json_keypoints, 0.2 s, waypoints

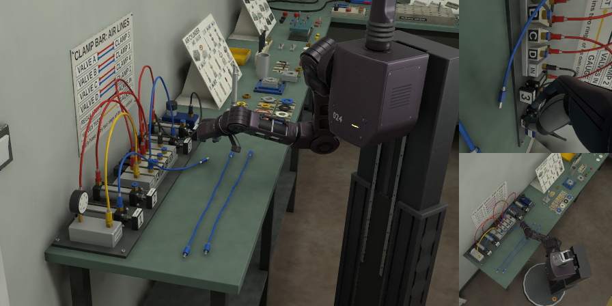R 193 -513 84, -45 -59 -67, 81 -58 -3, 10, tips 13 23 104, 13 55 105, 6 36 62, -8 34 55, -18 32 50. Base. Camera 1131 990 924, -50 -74 -45, -84 55 3
{"arm": {"points": [247.0, -441.7, 164.1, 181.0, -504.2, 84.4, 205.4, -521.8, 83.6], "thumb": [12.8, 23.2, 104.4], "index": [12.5, 55.5, 105.5], "middle": [5.6, 36.3, 62.2], "ring": [-8.1, 33.9, 55.4], "little": [-18.1, 32.5, 50.0]}, "base": [0.0, 0.0, 0.000]}

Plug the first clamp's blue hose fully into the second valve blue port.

{"arm": {"points": [261.0, -454.4, 143.0, 189.8, -510.7, 63.1, 212.8, -530.5, 62.3], "thumb": [13.0, 21.6, 104.3], "index": [13.0, 55.8, 105.6], "middle": [5.2, 36.7, 62.3], "ring": [-8.1, 34.0, 55.6], "little": [-18.0, 32.5, 50.1]}, "base": [0.1, 0.1, 0.000]}
